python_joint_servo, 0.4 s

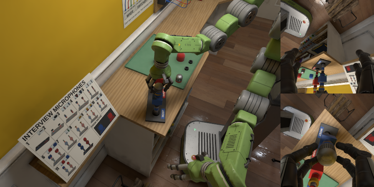R joints -43 33 14 65 122 145 139, 473 170 227, 0 0 -100, 90 43 0, 39, tips 18 -28 146, 18 27 146, -18 27 146, -18 -28 146. L joints 69 -4 49 57 132 165 -103, 305 503 179, 26 -43 -87, 85 52 0, 126, tips 18 74 147, 18 -74 147, -18 -74 147, -18 74 147. Torso joints 845. Base. Camera 435 830 946, 12 -64 -76, -98 -20 0
right.servo_j([-0.752, 0.573, 0.241, 1.135, 2.128, 2.535, 2.434])
right.gripper.move(0.039)
right.move_thumb(0.018, -0.028, 0.146)
right.move_index(0.018, 0.027, 0.146)
right.move_middle(-0.018, 0.027, 0.146)
right.move_ring(-0.018, -0.028, 0.146)
left.servo_j([1.206, -0.073, 0.863, 0.990, 2.296, 2.883, -1.805])
left.gripper.move(0.126)
left.move_thumb(0.018, 0.074, 0.147)
left.move_index(0.018, -0.074, 0.147)
left.move_middle(-0.018, -0.074, 0.147)
left.move_ring(-0.018, 0.074, 0.147)
torso.move(0.845)
base.move(0.000, 0.000, 0.000)

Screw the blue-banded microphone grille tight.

right.servo_j([-0.752, 0.562, 0.258, 1.120, 2.139, 2.520, 2.273])
right.gripper.move(0.042)
right.move_thumb(0.019, -0.029, 0.147)
right.move_index(0.018, 0.029, 0.147)
right.move_middle(-0.018, 0.029, 0.147)
right.move_ring(-0.018, -0.029, 0.146)
